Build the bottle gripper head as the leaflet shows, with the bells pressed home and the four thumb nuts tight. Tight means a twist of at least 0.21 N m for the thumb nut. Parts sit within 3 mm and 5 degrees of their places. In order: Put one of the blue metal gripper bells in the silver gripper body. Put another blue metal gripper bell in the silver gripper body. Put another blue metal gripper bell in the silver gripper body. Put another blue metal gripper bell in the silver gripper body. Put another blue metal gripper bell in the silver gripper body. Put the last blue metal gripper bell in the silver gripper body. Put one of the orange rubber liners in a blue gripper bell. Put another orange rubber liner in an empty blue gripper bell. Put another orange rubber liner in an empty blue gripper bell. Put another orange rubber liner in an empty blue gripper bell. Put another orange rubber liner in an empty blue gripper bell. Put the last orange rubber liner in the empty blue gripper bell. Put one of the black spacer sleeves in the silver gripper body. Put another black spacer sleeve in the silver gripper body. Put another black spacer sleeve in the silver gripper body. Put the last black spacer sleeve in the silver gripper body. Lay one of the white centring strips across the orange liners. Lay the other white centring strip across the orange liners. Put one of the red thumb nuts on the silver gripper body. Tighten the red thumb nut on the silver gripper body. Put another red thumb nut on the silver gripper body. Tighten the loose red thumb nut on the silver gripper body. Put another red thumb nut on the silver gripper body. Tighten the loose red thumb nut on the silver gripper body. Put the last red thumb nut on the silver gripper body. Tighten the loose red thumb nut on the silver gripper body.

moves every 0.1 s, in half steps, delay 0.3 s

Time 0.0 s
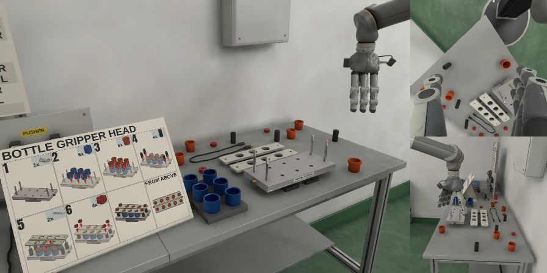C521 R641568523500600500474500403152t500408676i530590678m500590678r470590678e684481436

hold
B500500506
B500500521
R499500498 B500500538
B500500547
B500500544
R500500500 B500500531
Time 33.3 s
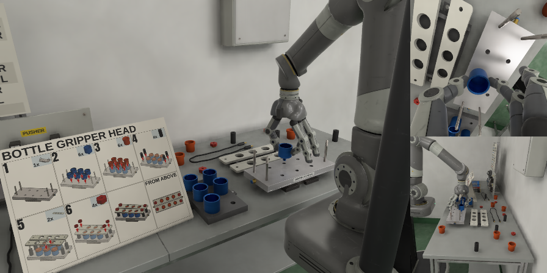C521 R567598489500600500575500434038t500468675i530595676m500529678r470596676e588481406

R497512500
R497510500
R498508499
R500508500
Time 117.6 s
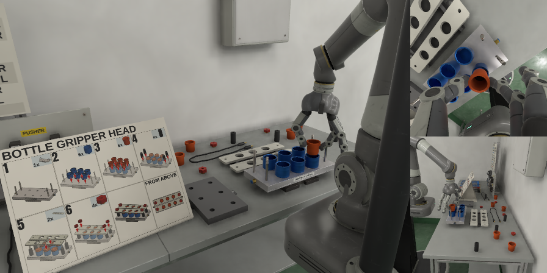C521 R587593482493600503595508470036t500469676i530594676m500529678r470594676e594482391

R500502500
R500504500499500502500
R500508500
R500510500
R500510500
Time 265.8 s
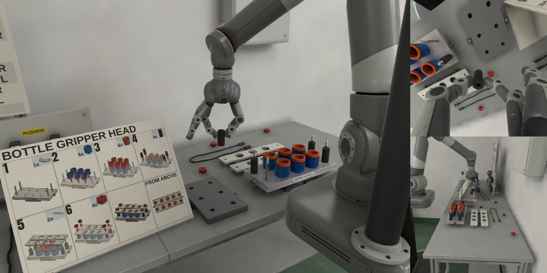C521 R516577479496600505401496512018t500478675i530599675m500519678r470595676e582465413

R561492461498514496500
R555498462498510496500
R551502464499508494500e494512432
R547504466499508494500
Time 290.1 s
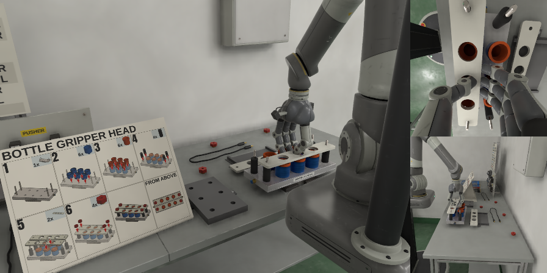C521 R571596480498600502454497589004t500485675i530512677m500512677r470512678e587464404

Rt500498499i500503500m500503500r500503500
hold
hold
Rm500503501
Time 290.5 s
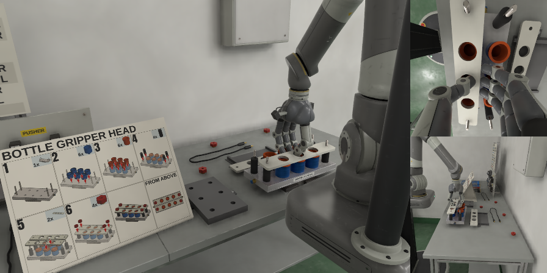C521 R571596480498600502454497589008t500482675i530514678m500513677r470514678e587464404

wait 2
R500498500t500501500m500503501
R500494500m500504501
R500488500
R499482502i500502500m500503500r500502500
R497476508t500498501i500503500
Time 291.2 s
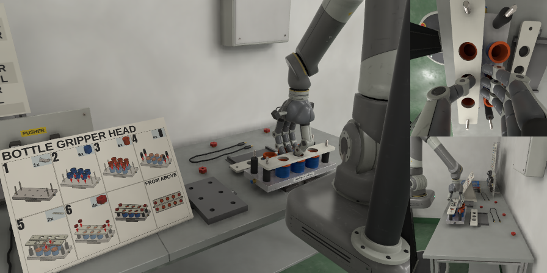C521 R571596480498600502454497589009t500482674i530515678m500515677r470515678e587464404

R492472517m500501500r500502500
R483474535t500498501r500502500
R475480549500500500500
R469492562
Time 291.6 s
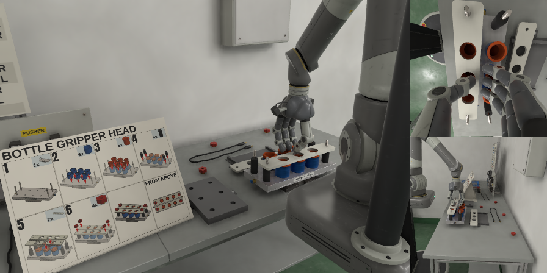C521 R570592482498600503454497589013t500482675i530517678m500518678r470517678e586464402

R466500570502500501500t500499500
R466508573
R466516573e507516579
R470528565
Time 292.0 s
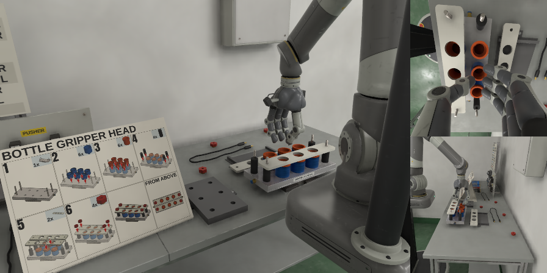C521 R564588493498600502454497589014t500481675i530518678m500518678r470518678e587465414

R476540557
R478546548504500501500
R480550542
R483548532
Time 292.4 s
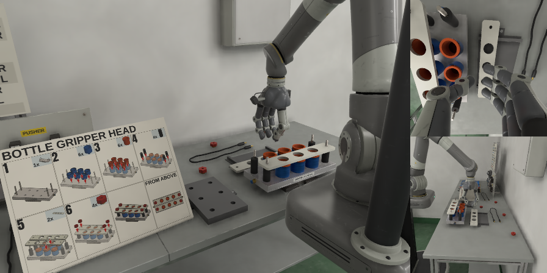C521 R557593508498600502455497589015t500480675i530518678m500518678r470518678e588469432

R490546523
R493542512
R495536506
R497528500
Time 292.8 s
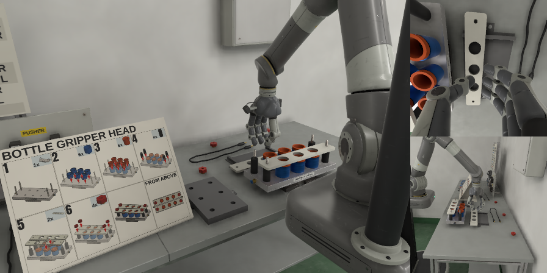C521 R553604517498600503454496589015t500480675i530518678m500518678r470518678e586474444

R498522499
R498514499500500500500
R500508500
hold
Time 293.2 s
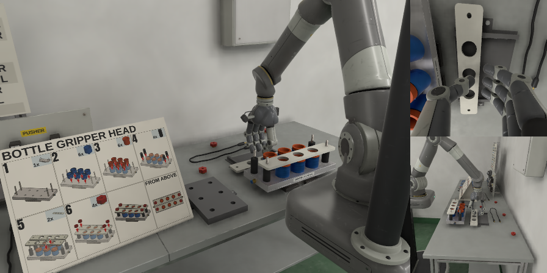C521 R552611518498600504455496589015t500480675i530518678m500518678r470518678e585477449

hold
hold
R500506500
R500512500
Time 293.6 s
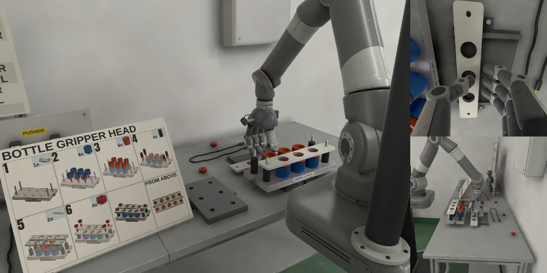C521 R552613518498600504455496589015t500480675i530518678m500518678r470518678e585477449

R500518500
R500518500
R500516500
R500512500
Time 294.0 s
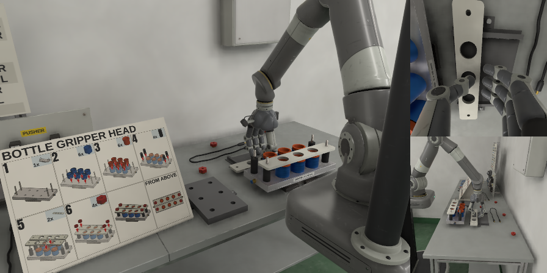C521 R552615518498600504455496589015t500480675i530518678m500518678r470518678e585478451

R500508500
R500506500
hold
hold
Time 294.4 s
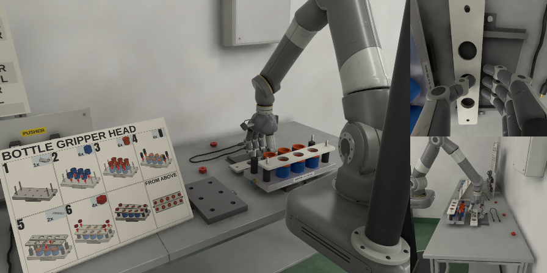C521 R552618518498600503455496589015t500480675i530518678m500518678r470518678e585479453

Rt500503500i500497500m500496500r500497500
Ri500496500r500496500
Rt500504500i500496500m500495500
Ri500496500m500495500r500496500
Rt500498500i500496500m500495500r500496500
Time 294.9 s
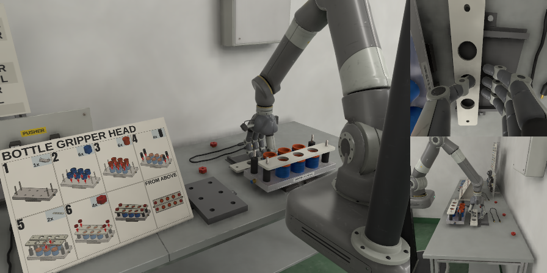C521 R552618518498600503455496589011t500481675i530516678m500516678r470516678e585479453

Ri500496500m500499500r500496500
Ri500495500m500501500r500495500
Ri500500501r500495500
Rt500503499i500499499m500497499r500499499
Rt500511497i500496498m500493498r500497498
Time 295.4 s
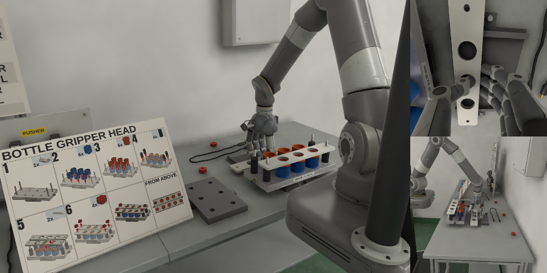C521 R552618518498600504455496589008t500481675i530512678m500512678r470512678e585479453

Rt500518493i500492496m500490496r500494496
Ri500491496m500491496r500492496
R500496500t500517493i500490496m500490496r500491496
R501492498t500516493r500491497
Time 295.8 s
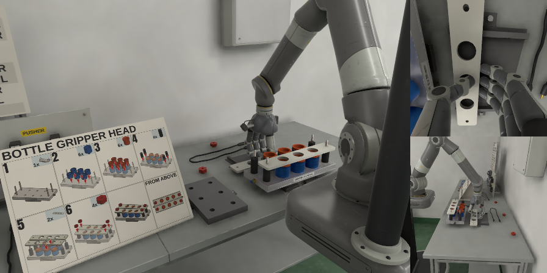C521 R552618518498600503455496589005t500482675i530511678m500511678r470511678e585479453

R501488498
R502486501
R500488503
R499490502
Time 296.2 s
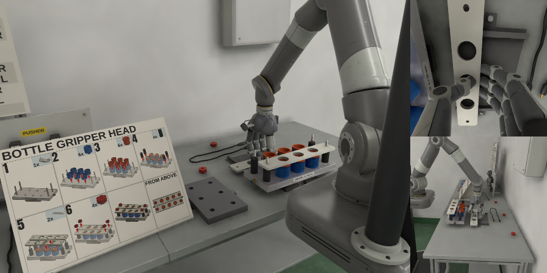C521 R552617518498600504455496589004t500483675i530510678m500510677r470511677e585479452

hold
R500496500
hold
hold
